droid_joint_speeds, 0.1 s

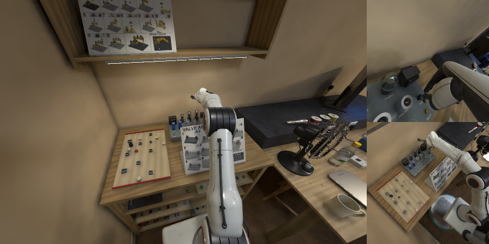R joints 16 41 67 -52 60 52, 773 -301 940, 0 0 -100, 40 -92 0, 0, tips 21 54 177, 23 79 178, 9 65 90, -15 61 80, -32 59 73. Torso joints 465. Base. Camera 26 132 1545, 77 -21 -61, -27 -96 0

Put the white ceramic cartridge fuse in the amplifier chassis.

[-0.03, -0.05, 0.13, -0.16, -0.11, 0.22, 1.00, 0.000, 0.000, 0.000, 0.000, 0.000, 0.000, 0.000, 0.000, 0.000, 0.000, 0.000, 0.000, 0.000, 0.000, 0.000, 0.000, 0.000, 0.000, 0.00]
